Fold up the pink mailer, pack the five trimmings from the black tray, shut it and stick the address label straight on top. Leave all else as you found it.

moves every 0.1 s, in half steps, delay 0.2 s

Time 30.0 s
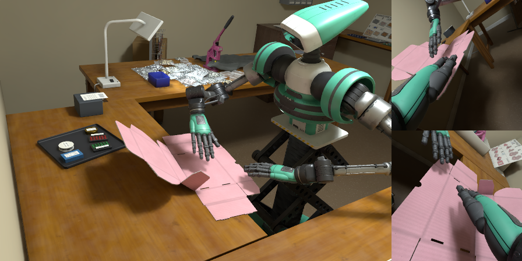C527 R523663534500600499526499403028t555604575i527641600m504653602r482645597l460623585e541642631 L583675494471594518579534449030t555396574i527357597m505347602r482355597l460377585e696624475

hold
R504500506500510500500 L480496505498494496500
R505502512502522500500 L456494510496488492500
R503502514502526500500 L446492512496486490500
R503502512502526500500 L446492510498486490500e440478451
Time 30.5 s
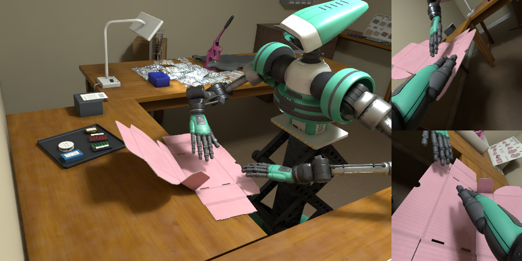C527 R523663535500600500519500402028t555604575i527641600m504653602r482645597l460623585e541642633 L578675495474595516582531452030t555396574i527357597m505347602r482355597l460377585e691620469

R505502514502528500500 L446492506496486492500e451536484
R507502516502528500500 L442490505496486492500e452586512
R509502516502526498500 L440490507496484492500e445598522
R507502516502532498500 L432490509496482490500e427592523
R507506522504542500500 L418490510493478486500
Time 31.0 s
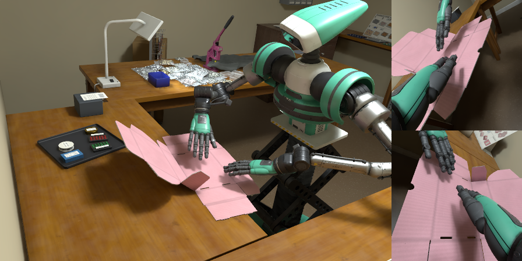C527 R524664539501600502493502400028t555604575i527641600m504653602r482645597l460623585e544644638 L564673496481598509590521463030t555396574i527357597m505347602r482355597l460377585e676631465

R509504526504548500500 L414492508493478486500
R511506530504550500500 L424502503494484490500
R507506528504550500500 L440512495496492496500
R503508522504550498500 L453522488
R499512514504544498500 L469524487
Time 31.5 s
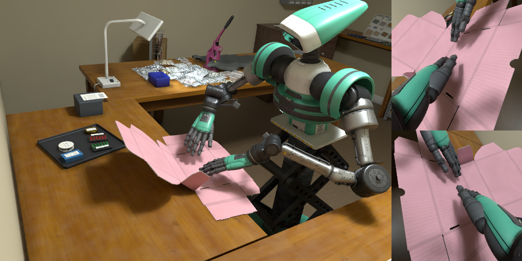C527 R526666546503600504452505412028t555604575i527641600m504653602r482645598l460623585e548646644 L544673497490600503597510476030t555396574i527357597m505347602r482355597l460377585e652646470

R492514506504532500500 L486514493
R484516499502518500500
R474522491502508500500 L500500500
R467522487 L496500498500498500500
R469512487500496500500 L486500495500494500500
